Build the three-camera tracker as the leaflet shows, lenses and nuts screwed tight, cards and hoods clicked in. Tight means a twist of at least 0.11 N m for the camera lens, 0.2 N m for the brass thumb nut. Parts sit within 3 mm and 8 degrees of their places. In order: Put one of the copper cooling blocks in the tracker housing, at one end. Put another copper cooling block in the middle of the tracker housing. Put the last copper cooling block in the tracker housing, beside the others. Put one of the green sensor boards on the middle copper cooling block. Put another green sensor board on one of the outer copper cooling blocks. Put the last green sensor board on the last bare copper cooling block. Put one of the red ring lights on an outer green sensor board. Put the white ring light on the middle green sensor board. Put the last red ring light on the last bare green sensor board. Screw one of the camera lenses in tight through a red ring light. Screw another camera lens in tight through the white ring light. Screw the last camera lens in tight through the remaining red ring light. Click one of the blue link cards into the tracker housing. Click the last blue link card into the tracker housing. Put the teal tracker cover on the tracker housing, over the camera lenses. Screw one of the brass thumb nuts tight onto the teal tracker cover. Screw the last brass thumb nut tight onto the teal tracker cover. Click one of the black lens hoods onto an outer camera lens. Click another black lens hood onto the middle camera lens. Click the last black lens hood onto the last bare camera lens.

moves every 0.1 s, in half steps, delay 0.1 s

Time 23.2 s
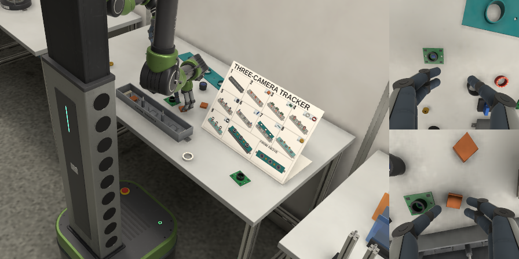C540 R506777620500600500560500420042t500468645i512530646m488525646e485688532 L474759718500600500565500424051t500534646i512467647m488467647e427683655

R499520499t500504500i500496500m500495500
Rt500504500i500496500m500495500
Rt500504500i500496500m500495500
Rt500504500i500496500
Rt500504500i500496500m500496500
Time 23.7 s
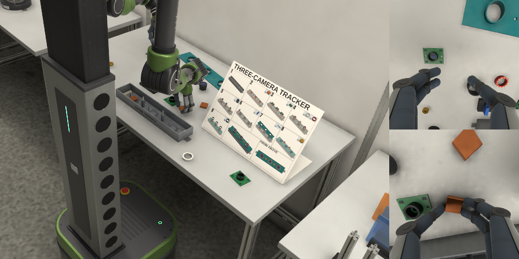C540 R506780620500600500560500420031t500474645i512525646m488518646e486688534 L474759718500600500565500424051t500534646i512467647m488467647e427683655

Rt500499500i500501500m500495500
Rt500502500i500499500m500498500
Rt500507498i500494499m500495498
Rt500514496i500490498m500491497
Rt500514495i500490497m500490496
R499492499i500489497m500489496
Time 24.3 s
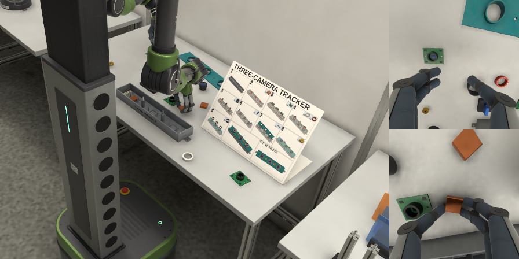C540 R506780620500600500560500420028t500475645i512524646m488517646e486688534 L474759718500600500565500424051t500534646i512467647m488467647e427683655

R499480499t500513496
R489454494500494500500m500488496
R470428487500484500500
R433422473499468499500
R391438456499452499500
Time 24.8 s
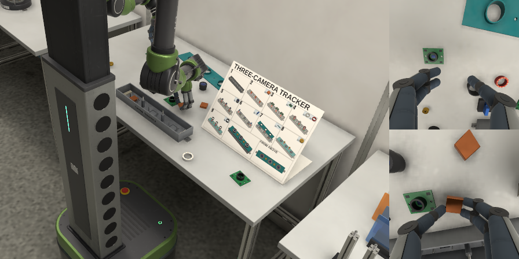C540 R504774619500600500562500422026t500477644i512523646m488517646e485687531 L474759718500600500565500424051t500534646i512467647m488467647e427683655

R363464445499444499500
R356492441499446499500
R381516449499458501500
R422538465
R460540480500488503500
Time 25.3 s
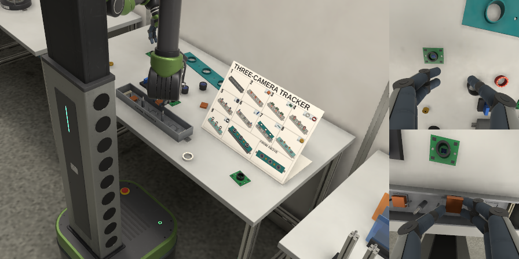C540 R480768610502600499585498447026t500477644i512523646m488517646e491685519 L474758718500600500565500424051t500534646i512467647m488467647e427683655

R484528493
hold
R497504497
hold
R499500499
